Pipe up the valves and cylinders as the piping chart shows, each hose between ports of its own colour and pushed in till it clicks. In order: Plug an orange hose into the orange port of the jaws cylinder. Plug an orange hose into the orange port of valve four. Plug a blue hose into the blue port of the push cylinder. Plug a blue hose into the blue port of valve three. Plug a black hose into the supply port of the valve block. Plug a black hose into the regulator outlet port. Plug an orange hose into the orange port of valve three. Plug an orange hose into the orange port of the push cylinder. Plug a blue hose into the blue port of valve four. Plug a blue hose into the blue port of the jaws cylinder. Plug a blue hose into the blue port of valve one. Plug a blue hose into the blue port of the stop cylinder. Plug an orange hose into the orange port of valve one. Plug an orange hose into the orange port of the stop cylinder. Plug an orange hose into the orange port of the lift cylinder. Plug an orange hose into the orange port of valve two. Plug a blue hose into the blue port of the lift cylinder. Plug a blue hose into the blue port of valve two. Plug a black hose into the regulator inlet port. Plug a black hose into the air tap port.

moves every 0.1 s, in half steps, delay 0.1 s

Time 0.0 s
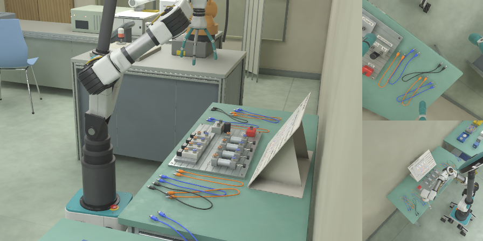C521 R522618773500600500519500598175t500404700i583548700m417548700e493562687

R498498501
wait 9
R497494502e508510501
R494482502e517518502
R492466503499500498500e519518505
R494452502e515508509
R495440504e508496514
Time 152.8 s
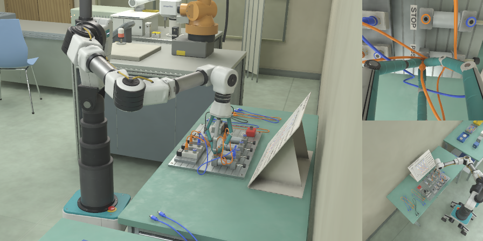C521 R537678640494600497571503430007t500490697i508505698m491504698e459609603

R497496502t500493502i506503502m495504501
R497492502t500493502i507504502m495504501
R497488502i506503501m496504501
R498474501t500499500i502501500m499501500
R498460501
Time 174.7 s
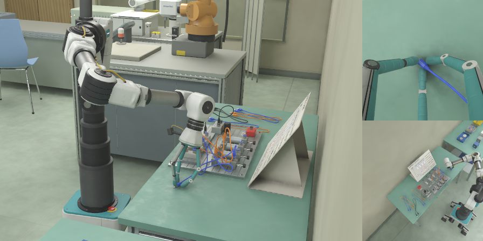C521 R501692600475594476569534564016t500485700i512507699m488507699e436599587

R492502496i496498500m504498500
R492502496i496498500
Ri499499500m501500500
Rt500504499i495497498m505497498
R496494498
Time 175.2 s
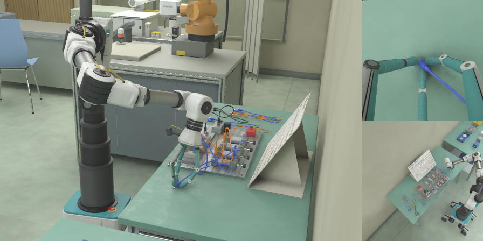C521 R501692599476594476569534564013t500486699i510506700m489507700e435599587

R496484498t500503499
R497466500
R497452502
R498460504
Rm505498498
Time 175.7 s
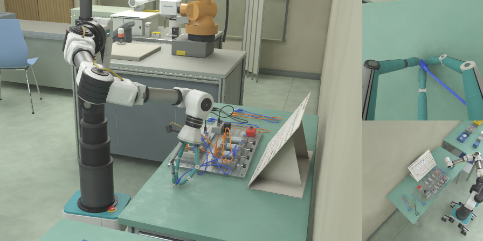C521 R500686599476594477569534564011t500488699i510505699m489506699e433597586

R500492503i495498498
hold
hold
hold
hold
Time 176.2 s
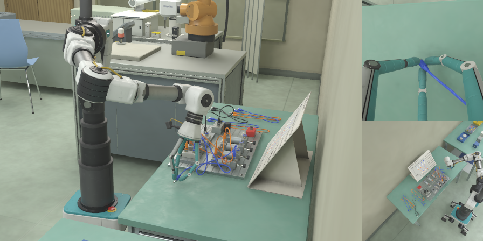C521 R500685599475594476569534564011t500488699i510505699m490506699e434596586

R505472509i494498498m506498498
R511446514t500503499i493497497
R517416522499506496500m507497497e510472500
R521404527498512494500e510468500
R524400530496522488500e510468500
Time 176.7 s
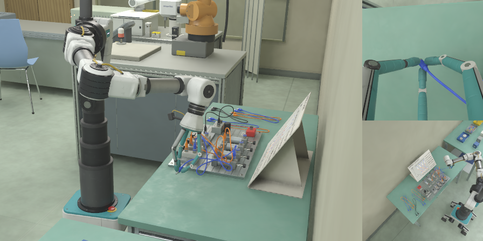C521 R503673602477594477571533562010t500488698i509505699m490506699e435592586

R526406533494530482500i493498498m507498498
R532416541494534479500
R540428550495536478500
R549446558495538478500
R555462566497538477500t500502500m507497498
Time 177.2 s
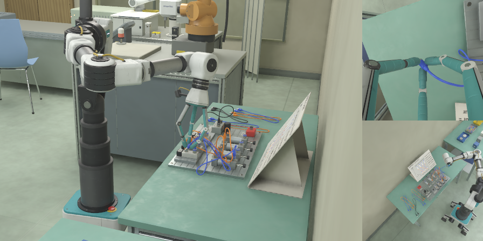C521 R512656611486596478589522540010t500488698i510505699m490506699e440588588

R558480571498538478500
R561490571498538478500
R561496571498538478500e548504526
R561496571500536477500e547504527
R561496571501536476500e549502530
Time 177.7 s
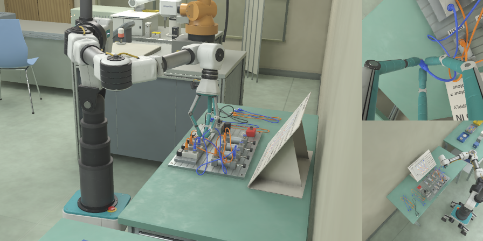C521 R527654627496598479599507512010t500488699i510505699m490506699e452588594

R560498573503538478500i492498497
R561498571503538478500
R561498571503538478500
R563498573503536478500
R561498574505536478500
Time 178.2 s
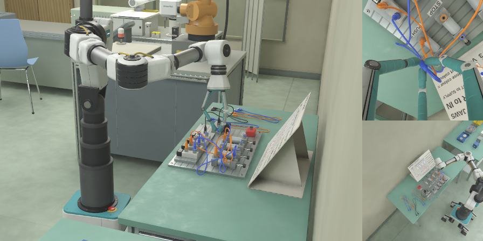C521 R542654643506598481598490482010t500488699i509506699m490506699e464590602

R563496573505536478500i493497498m508498497
R561496571507538477500
R561498571508538478500
R561500571508536478500e543510548
R563508573508534481500
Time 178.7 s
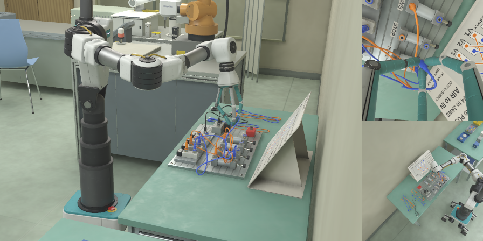C521 R557654659516597483586477454010t500488699i509505699m490506699e474594613

R560520573506528482500
R550552560504518489500
R535578541502508493500
R517584522
R506568511m508499497
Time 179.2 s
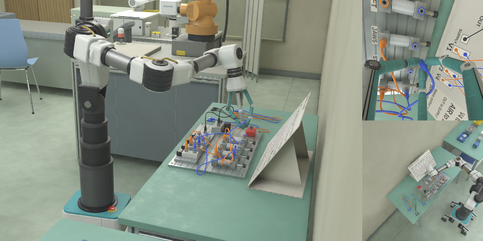C521 R567666670521596483577473442010t500488699i509505699m490505699e481601624

R498538504e498516501
Rm508499498
R498500501t500504499i494496498m506496499
Rm506496498
hold
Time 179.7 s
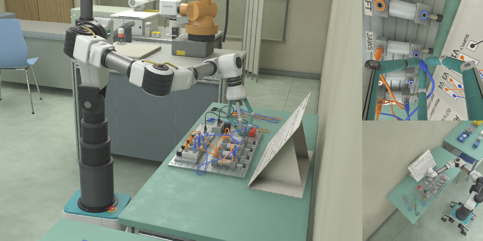C521 R568671670522596483577472442010t500489699i509505699m489505699e481603624

Rt500504499i493496498m508497498
R497502502
R497512502
R497518502
R497518502
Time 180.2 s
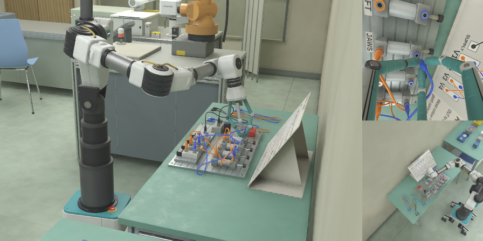C521 R567673670522596483577472442009t500489699i509505699m489505700e481604624

R497512502
hold
hold
hold
R500500503502500506500
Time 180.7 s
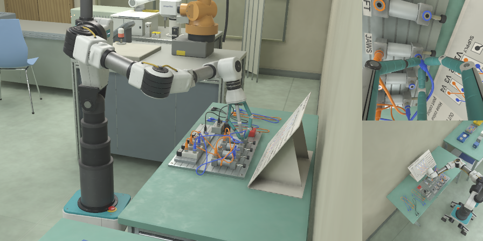C521 R567675670522596483577472442009t500489699i509505699m489505700e480605624

R500500503506500511500
R501500502514500517500
R501500502519500524500
R503500500521500527500
R502500503521500527500
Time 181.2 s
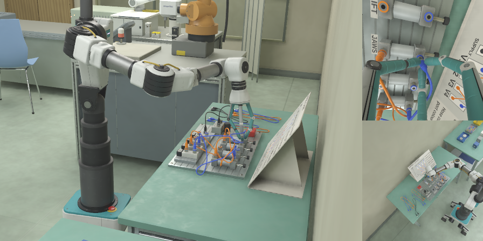C521 R567675671509599493579489440009t500490699i509505699m489505700e483604627

R502500506515500519500t500504499i493495497
Rm509496497
hold
hold
hold
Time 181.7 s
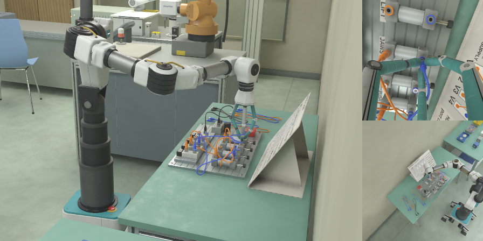C521 R567675671500600499580500440008t500491699i508505699m489505700e484603630

R495500509487500493500t500507498i488492496m514493495
R491500515476500489500t500511496i483489493m519490492
R492504516479498489500t500511496
R496510511t500511495i483489492
R497514505496500498500m520490492
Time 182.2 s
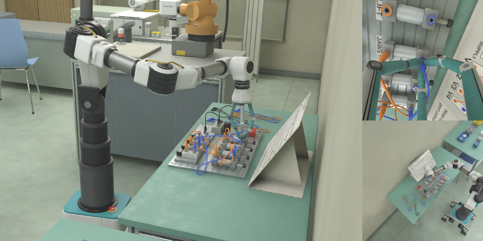C521 R567676672506599488580488441006t500492698i507506699m489505700e485603630

R497516505t500511496e498504501
R497514505e500502500
R498512504500500500500
hold
hold
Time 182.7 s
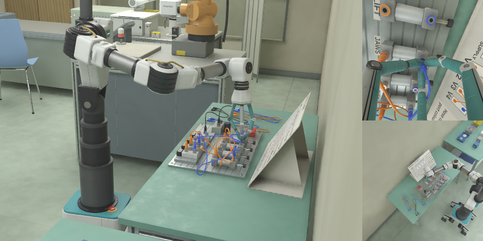C521 R567676672507599487580487441006t500493698i507506699m489505700e485603631

R494510505495500491500
R491512507490500485500t500515494i477485489m526487488
R491516507492500486500t500517493i476484488m528486487
R494518505i475484487
R497522502
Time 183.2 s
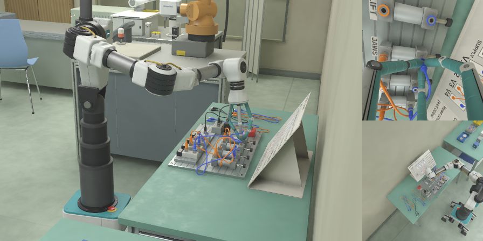C521 R566677672514598483578478441006t500494697i507506699m489504699e483604628

R497524502
hold
hold
hold
hold
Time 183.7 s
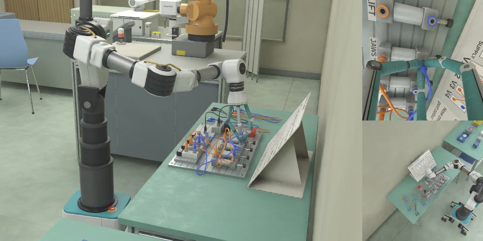C521 R566678672514597483578478441006t500494697i506507698m488504699e483605629

R497506502t500513495i479484489m526488488
R500498503500500500500t500504499i490491495m515494494
R500498503t500494502i503499500m502502499
R500496503t500490502i508502501m498504500
R497494502t500490502i509502501m498505500
R497488502t500495501i506502501m499505501
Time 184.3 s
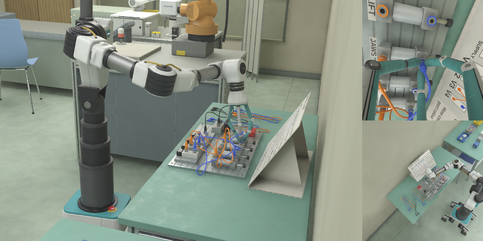C521 R566678672514598483578479441016t500486699i511507699m486506699e483605628

R498474501i502501500
R498460501t500501500i499500500
R498446501i499500500m499501500
R498434501m499500500e505466496
R498418501e508454497
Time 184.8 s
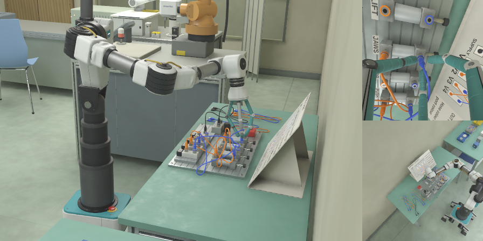C521 R566671672514598483578478441021t500483699i514508699m486509700e484601627

R498402501
R500392503
R500392503m501499500
R498410504498500501500
R497432502
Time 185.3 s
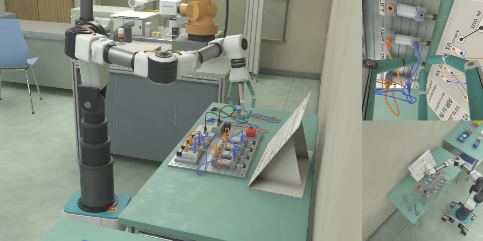C521 R567649672515597483578478441021t500483699i514508700m486509700e485590627

R497462502
hold
hold
hold
hold
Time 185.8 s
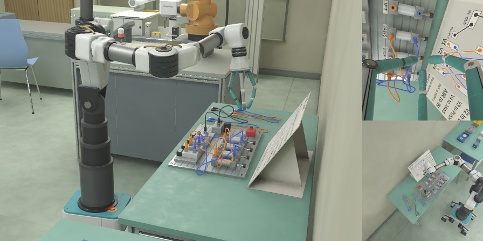C521 R566643672514597483578478441020t500483699i514508700m486508700e486588628

B501506500
B502515500
B504526500
R501496514 B505537500
B506546500
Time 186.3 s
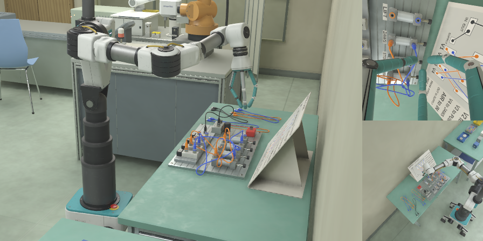C521 R570643681514598483578478441020t500483699i514508700m486508700e490587639

B508553500
B509558500
B509562499
B509565500
B509566500
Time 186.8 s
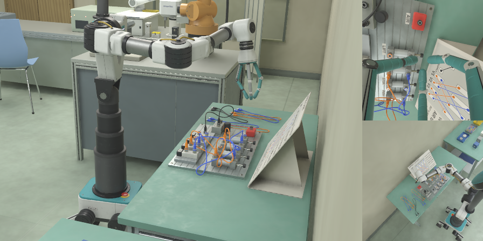C521 R581643713514597482578478441020t500483699i514508700m486508700e500587670

B509564500
B509561500
B508556500
B507550500
B506542500
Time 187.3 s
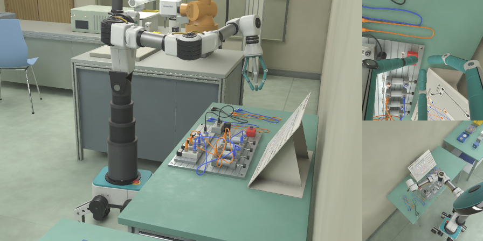C521 R591643744514597482578478442020t500483699i514508700m486508700e510588699

B505533500
B503523500
B502512500
hold
hold
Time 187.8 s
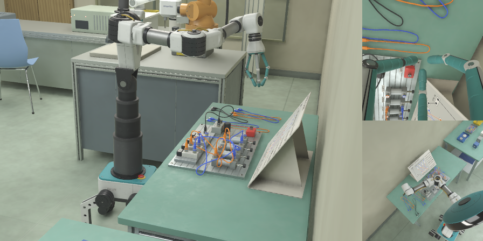C521 R595643755514597482578478442020t500483699i514508700m486508700e514588709

hold
hold
hold
R473498511501500502500 B500500500
R445496518502500503500e483490472
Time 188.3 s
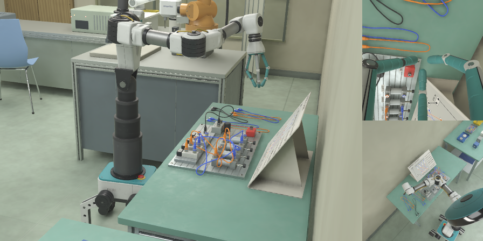C521 R594643754514598483578479441020t500483699i514508700m486508700e514588709

R412496521507500509500e474480457
R392494524512498516500e465468449
R381496527516498520500e461470447
R379498527517498522500e459482448
R377498528517498522500e464498454
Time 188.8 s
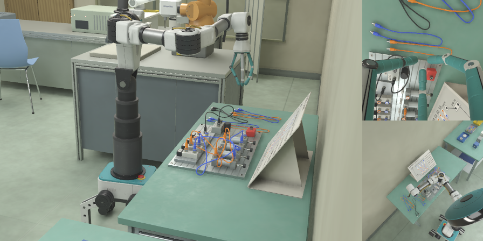C521 R571643759504600492580492441020t500483699i514508700m486508700e506582698

R379504527517498522500e463510456
R383518526517498522500
R393540523519498524500
R415570518519498524500
R443598512520498522500
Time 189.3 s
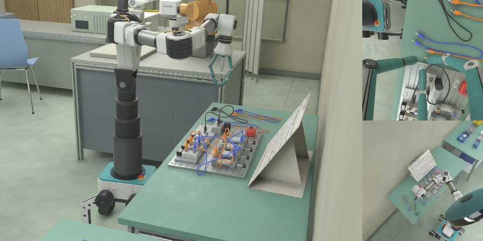C521 R545649765488599505581513443020t500483699i514508700m486508700e498588689

R471616505519498521500
R490624503518498519500
R498626501516498518500
R500624500514500514500
R500602500
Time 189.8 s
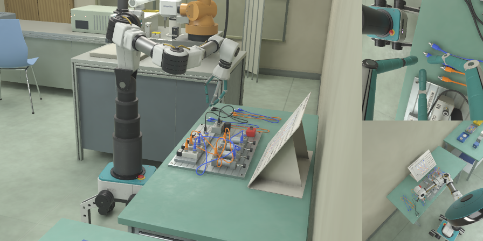C521 R541677766473595518578533447020t500483699i514508700m486508700e495604689

R498574501
R500540503
hold
R500502503
hold
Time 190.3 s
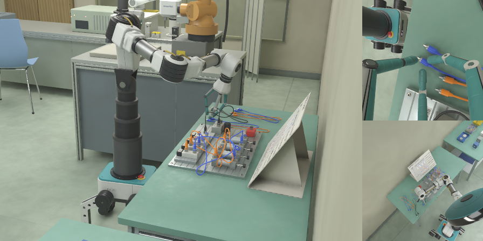C521 R541687766472594519578534447020t500483699i514508700m486508700e494609690

hold
R499512498500494500500t500502499i498499499m503498499
R500526497500488500500t500504499i494497498m506496498
R499528498t500501500i499499500m502499500
R498518501t500503499i497498499m504498499
R494510502t500500501i502501501m498502501
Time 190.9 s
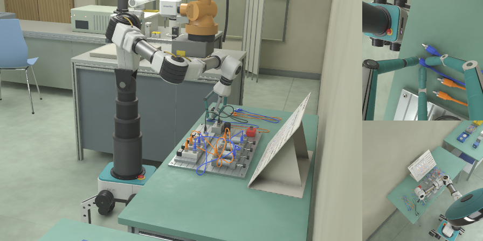C521 R541691765471594518580534451013t500486699i511506699m490506699e494611691

R492506503
R492506506m496502501
R492504506t500498501
R489506506m499500500
R489506506t500501500i498499500m503499500
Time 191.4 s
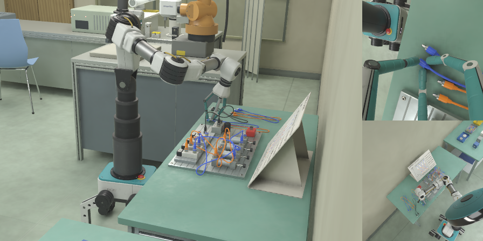C521 R540692766471594518580534451016t500486699i512507699m487507700e494611691

R491506505498500501500t500501500i496498500m504498500
R491504505t500499500m504498500
Ri500499500m501499500
Rt500503500i495497498m505497498
R494496502t500504499
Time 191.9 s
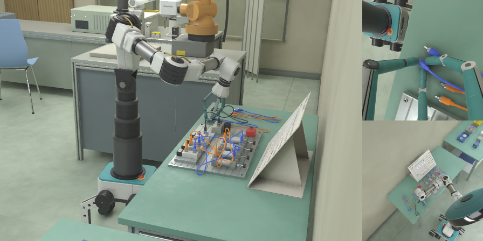C521 R539692766471594518580534451013t500486699i511506700m490506700e494612691

R496486501
R496468501
R498452501
R500460503
R500478503
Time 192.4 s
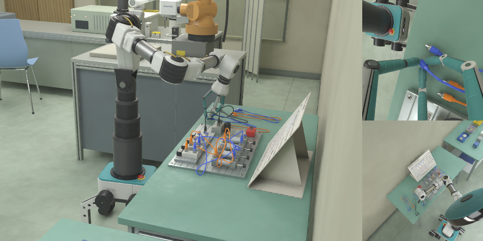C521 R538687766471594518580534451011t500488698i510506699m490505699e494609690

hold
hold
hold
R498472494t500503500i494496498m506497498
R496444482t500503499
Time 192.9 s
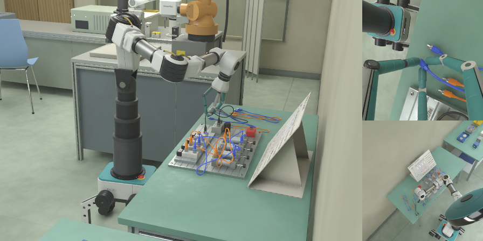C521 R538684766470594517580534451011t500488699i510506699m490505699e494608690

R495410471497500492500
R492390463492500486500
R490382452487500480500
R487388439484500477500
R484412418483500475500
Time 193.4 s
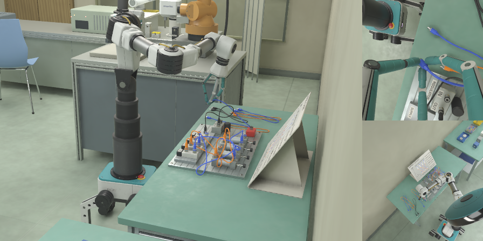C521 R538662756482598511583522449010t500488698i510505699m490505699e488597682

R483434401483500475500
R482462387483500475500e406470442
R483480381485500474500e391478443
R482494377485500474500e382486448
R482498377482500474500i493497497e379488453
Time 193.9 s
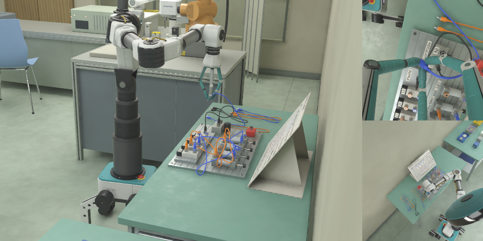C521 R536654730502600500585498448010t500488698i510505699m490505699e467590669

R482500377482500474500e378490461
R482500377482500474500
R482506377482500474500
R482518384483500475500
R485550407488500481500
